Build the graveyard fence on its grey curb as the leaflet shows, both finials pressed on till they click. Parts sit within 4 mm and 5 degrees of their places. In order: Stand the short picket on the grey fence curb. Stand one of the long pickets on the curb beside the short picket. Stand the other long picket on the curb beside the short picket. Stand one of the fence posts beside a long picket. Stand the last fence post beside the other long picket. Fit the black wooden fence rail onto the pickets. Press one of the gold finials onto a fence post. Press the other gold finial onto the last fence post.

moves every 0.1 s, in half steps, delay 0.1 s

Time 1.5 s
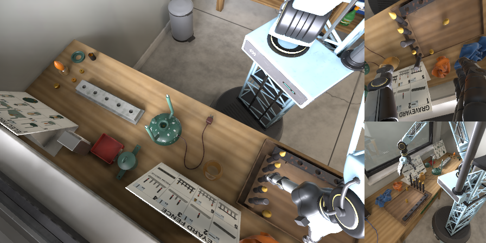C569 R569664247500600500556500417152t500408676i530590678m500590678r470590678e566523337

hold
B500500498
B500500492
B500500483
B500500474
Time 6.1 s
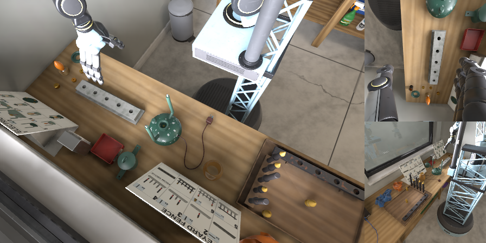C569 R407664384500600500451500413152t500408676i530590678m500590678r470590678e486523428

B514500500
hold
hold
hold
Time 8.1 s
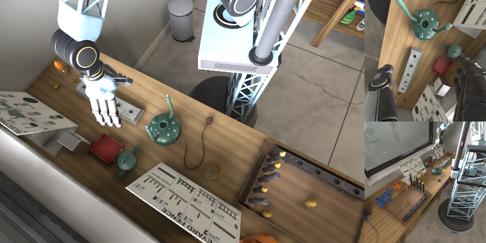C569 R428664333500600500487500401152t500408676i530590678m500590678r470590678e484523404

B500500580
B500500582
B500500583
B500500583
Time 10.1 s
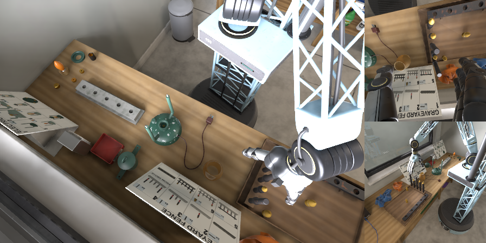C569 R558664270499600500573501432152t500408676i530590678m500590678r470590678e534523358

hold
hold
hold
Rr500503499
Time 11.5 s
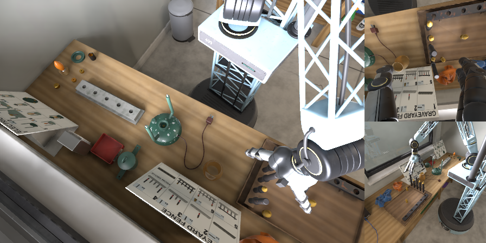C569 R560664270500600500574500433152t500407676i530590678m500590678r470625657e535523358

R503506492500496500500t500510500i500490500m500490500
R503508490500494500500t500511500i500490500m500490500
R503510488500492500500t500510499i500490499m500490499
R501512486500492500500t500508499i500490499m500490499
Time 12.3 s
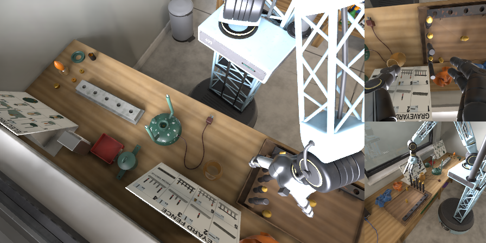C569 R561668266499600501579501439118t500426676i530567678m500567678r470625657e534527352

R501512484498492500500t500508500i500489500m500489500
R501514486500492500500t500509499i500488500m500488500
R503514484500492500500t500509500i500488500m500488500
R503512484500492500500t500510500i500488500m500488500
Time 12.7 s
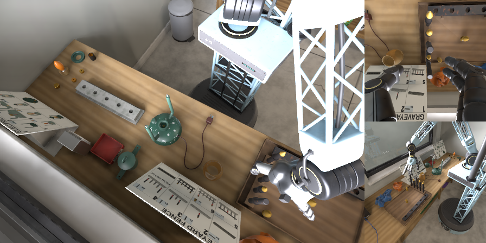C569 R561671262499600500583501444096t500434676i530553678m500553678r470625657e533529348

R503510484500492500500t500510500i500495500m500495500
R501510486500492500500t500510500i500495500m500495500
R501510488500494500500t500510500i500497500m500497500
R501506492498496500500t500510500
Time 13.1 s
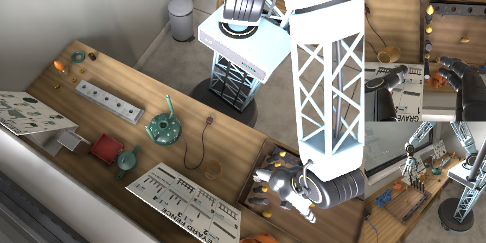C569 R561674259499600501586501449076t500445676i530544678m500544678r470625657e533532344

R502504496t500501500i500499500m500499500
Rt500508499i500492499m500492499r500497502
R500500500t500502500i500499500m500499500r500499500
Rt500505500r500501499
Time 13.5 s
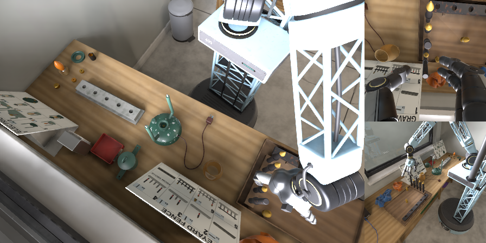C569 R562675258499600500587501450065t500452676i530540678m500540678r470624657e533533343

Rt500507499i500497499m500497499r500501500
Rt500503500i500502500m500502500r500501499
Rt500501500i500503501
Rt500490503i500518503m500512503
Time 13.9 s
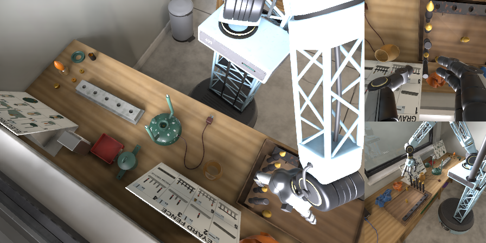C569 R562675258499600500587500450056t500458675i530537677m500538677r470624657e533533343

Rt500474505i500538503m500527504
Rt500458502i500569487m500541502
Rt500461499i500564481m500540498
Ri500540483m500527496
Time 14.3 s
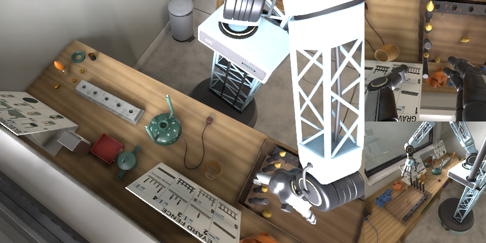C569 R562675258499600500587500450103t500437680i530576681m500563682r470624657e533533343

Rt500487497i500517489
Rt500490497i500511491
Rt500494498
R500500500t500498499m500499500
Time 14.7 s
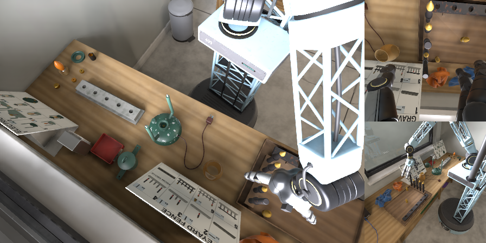C569 R562675258499600500587500450152t500411677i530618662m500590678r470624657e532533343

R502506500t500505500m500495500
R502512500t500508500m500491500
R504518502t500510499m500490499
R504522502t500510499m500490499
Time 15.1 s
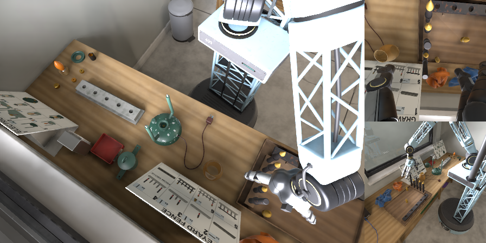C569 R562676258499600500587500450149t500413677i530624657m500585679r470624657e533533342

R504528502500502500500t500509499m500490499
R504532502t500507499m500489500
R502532502500502498500t500506499m500489500
R502532502t500506500m500489501
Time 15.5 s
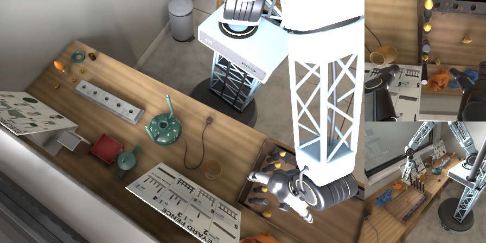C569 R563681258499600500586501450124t500424676i530624657m500571678r470624657e533535339

R500532502t500507500m500489500
R500532502t500508500m500488500
R500532502t500509500m500488500
R500534502t500509500m500489500
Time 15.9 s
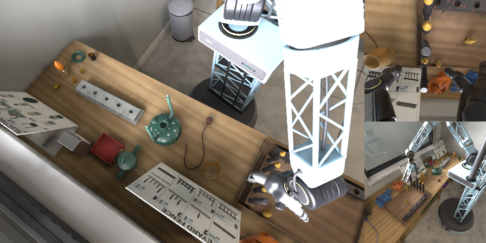C569 R563688258500600500586500449104t500431676i530624657m500558678r470624657e533538336

R502534502t500509500m500489500
R502534502t500509500m500488500
R500534500t500509500m500488500
R498532498t500510500m500489500
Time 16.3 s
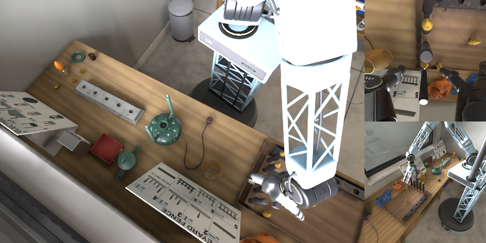C569 R564695259500600500586500449081t500440676i530624657m500545678r470624657e534542332

R500532500t500510500m500495500
R502532502t500510500m500496500
R502528502t500511500
R500524500t500511500m500498500
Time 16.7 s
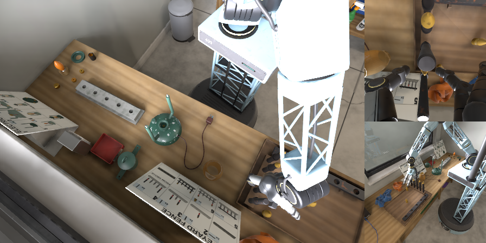C569 R564703259500600500586500449062t500451676i530624657m500536678r470624657e534546328

R500520502t500501500m500498500
R500514502t500508499i500497503m500485497r500498502
R498506500t500502500i500501500m500499500r500501500
Rt500505500m500502500
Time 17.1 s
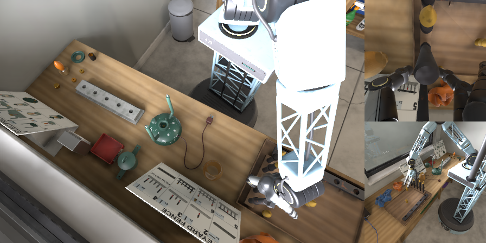C569 R564707259500600500586500449050t500458676i530624657m500531678r470624657e535548326

Rt500504500i500500499m500501500r500501500
Ri500500499m500504500
R502500502t500501500i500501499m500499500
R502500502t500504500m500497501
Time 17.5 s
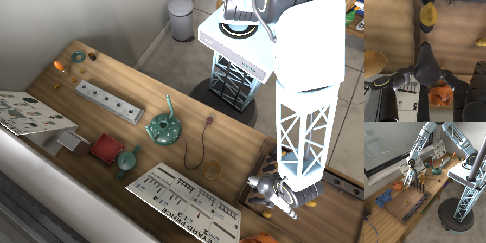C569 R563707259500600500586500449044t500463676i530621660m500530677r470625657e535548326

R504500502t500505500m500496501
Rm500496500
Rt500505500i500503497m500495500
Rt500505500m500495500
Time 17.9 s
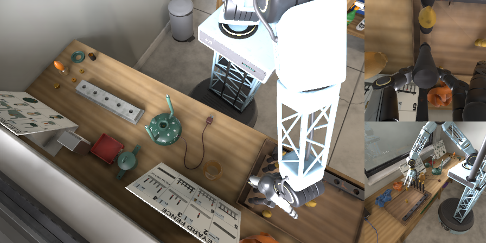C569 R564707259500600500586500449037t500467676i530622660m500528678r470625657e535548326

Rt500505500m500495500
Rt500505500m500495500
Rt500505500m500495500
Rt500505500m500495500
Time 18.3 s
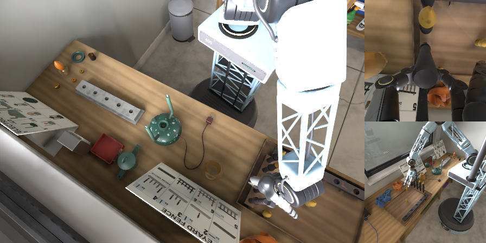C569 R564707259500600500586500449027t500472676i530621660m500522678r470625657e535548326

Rt500505500m500495500
Rt500505500m500495500
Rt500503499i500503497m500494498r500499500
Rt500510496i500500499m500483492r500495504
Rt500516493i500496503m500473487r500493506
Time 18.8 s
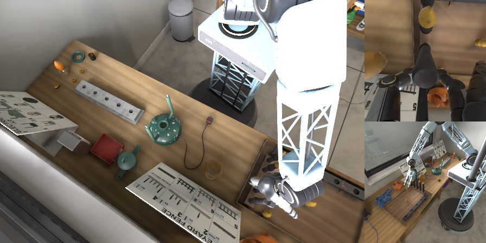C569 R564707259500600500586500449018t500477676i530621660m500518679r470624657e535548326

Rt500518492i500494505m500472486r500492506
Rt500518493i500494504m500472487r500492506
R500498500i500496503r500492506
R500494500i500496502r500492505
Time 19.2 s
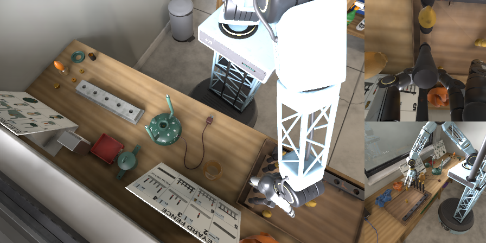C569 R564707259500600500586500449015t500478675i530613667m500516678r470615664e535548326

R498488500i500494504r500492505
R498480500i500496503r500492505
R500472500i500494503r500492505
R502454500i500497501r500492505
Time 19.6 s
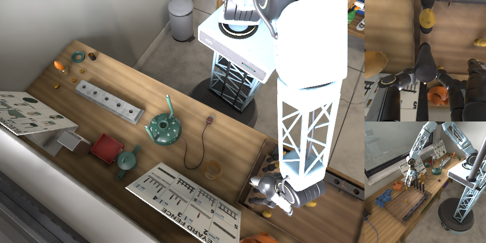C569 R564705259500600500586500449015t500478675i530607671m500516678r470606670e535547327

R502436500i500499500r500492504
R498420502i500496502
R493414507500504500500i500494503r500496502
R481410514502506500500
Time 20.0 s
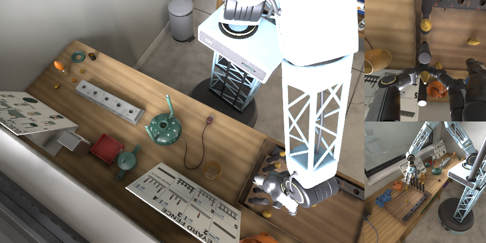C569 R564693259500600500586500449015t500478675i530604672m500516678r470597675e534540334

R470410521502508500500
R455416526502510502500i500496501r500499500
R449422531500510502500
R445432535500510500500
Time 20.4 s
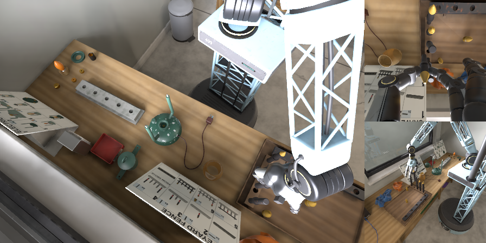C569 R558674263500600500583500445015t500478675i530597675m500516678r470595676e532530347

R442440539502512500500
R440450541502516500500
R440454541502520500500
R436456542502522500500
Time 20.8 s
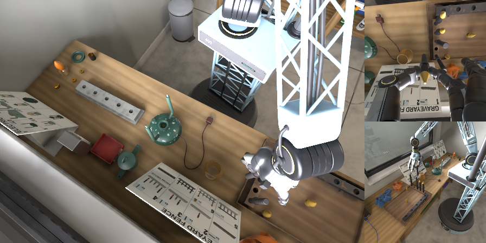C569 R547662271500600499578500437015t500478675i530595676m500516678r470595676e529521361

R430458544502522500500
R425462547502522500500
R421462549502522500500
R421464553500522500500
